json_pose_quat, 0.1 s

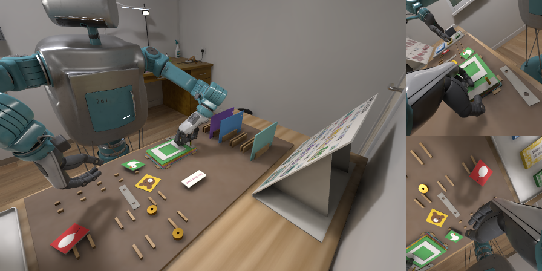R 542 -203 903, -24 84 -49, -4 -51 -86, 12, tips 15 33 124, 22 61 125, 4 60 125. L 522 118 826, -18 2 -98, -2 100 3, 15, tips 17 -25 107, 17 -68 108, 6 -44 68. Base. Camera 987 -276 1230, -59 62 -52, 71 70 4
{"right": {"position": [0.542, -0.203, 0.903], "rotation": [0.492, -0.862, -0.044, 0.114], "gripper": 0.012, "thumb": [0.015, 0.033, 0.124], "index": [0.022, 0.061, 0.125], "middle": [0.004, 0.060, 0.125]}, "left": {"position": [0.522, 0.118, 0.826], "rotation": [0.088, 0.011, -0.996, -0.012], "gripper": 0.015, "thumb": [0.017, -0.025, 0.107], "index": [0.017, -0.068, 0.108], "middle": [0.006, -0.044, 0.068]}, "base": [0.000, 0.000, 0.000]}

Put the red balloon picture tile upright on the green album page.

{"right": {"middle": [0.004, 0.059, 0.125]}, "left": {"position": [0.522, 0.119, 0.825], "gripper": 0.016, "thumb": [0.017, -0.025, 0.106], "index": [0.017, -0.069, 0.107], "middle": [0.006, -0.044, 0.074]}}
